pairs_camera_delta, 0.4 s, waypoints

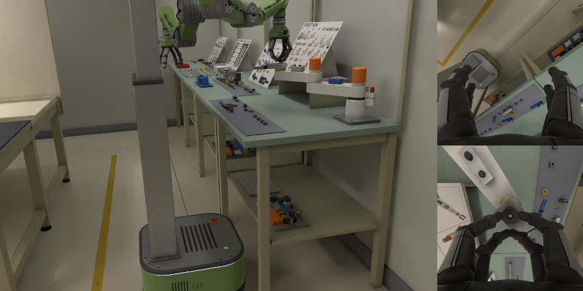R 283 -409 1809, 4 95 30, -97 11 -20, 24, tips 18 -19 146, 18 20 146, -18 5 146, -18 -6 146. L -257 -434 2064, 5 95 30, 52 -28 81, 126, tips 18 74 147, 18 -74 147, -18 -74 147, -18 74 147. Base. Camera 1196, -4 -95 -30

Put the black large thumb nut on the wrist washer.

R: position x=+15 y=+1 z=-4 rotation rx=+2.6 ry=+50.5 rz=+15.9 grip=-15 thumb thumb_x=+0 thumb_y=+12 thumb_z=-5 index index_x=+0 index_y=-18 index_z=-7 middle middle_x=+0 middle_y=-21 middle_z=-11 ring ring_x=+0 ring_y=+20 ring_z=-11 | L: position x=+0 y=+0 z=+0 | base forward=+0 left=+0 turn_left=+0.0
